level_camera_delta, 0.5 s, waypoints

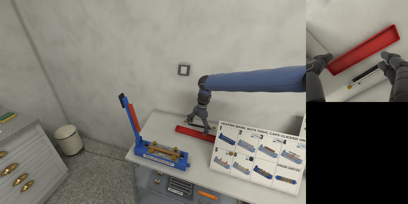R 321 663 702, 1 100 1, -50 -1 87, 121, tips 0 -74 177, 15 71 178, -15 69 178. Camera 767, 0 54 84, 100 0 0

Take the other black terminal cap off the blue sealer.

R431479390498372500467t500514500i500479500m500477500
